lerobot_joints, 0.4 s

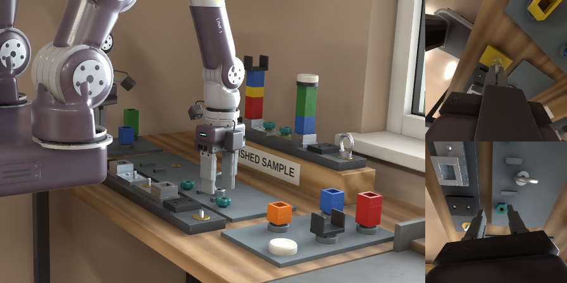R joints -6 22 26 113 0 20 -96, 382 -156 57, -1 0 -100, 98 21 -1, 47. L joints 14 2 38 121 0 19 98, 309 250 83, 0 0 -100, 93 37 0, 8. Torso joints 650. Base. Camera -398 -1258 448, 56 80 -22, 83 -56 4
{"right_j1.pos": -5.9, "right_j2.pos": 21.7, "right_j3.pos": 25.7, "right_j4.pos": 112.6, "right_j5.pos": -0.4, "right_j6.pos": 20.4, "right_j7.pos": -96.0, "right_grip.pos": 50, "left_j1.pos": 13.8, "left_j2.pos": 2.2, "left_j3.pos": 37.6, "left_j4.pos": 121.3, "left_j5.pos": 0.0, "left_j6.pos": 18.9, "left_j7.pos": 97.7, "left_grip.pos": 8, "t1.pos": 650.5, "forward.pos": 0.0, "left.pos": 0.0, "turn_left.pos": 0.0}

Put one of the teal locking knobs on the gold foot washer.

{"right_j1.pos": -5.6, "right_j2.pos": 23.7, "right_j3.pos": 25.3, "right_j4.pos": 110.2, "right_j5.pos": -0.6, "right_j6.pos": 20.9, "right_j7.pos": -111.9, "right_grip.pos": 50, "left_j1.pos": 14.0, "left_j2.pos": 2.2, "left_j3.pos": 37.6, "left_j4.pos": 121.4, "left_j5.pos": -0.4, "left_j6.pos": 18.8, "left_j7.pos": 97.8, "left_grip.pos": 0, "t1.pos": 650.5, "forward.pos": 0.1, "left.pos": 0.1, "turn_left.pos": 0.0}
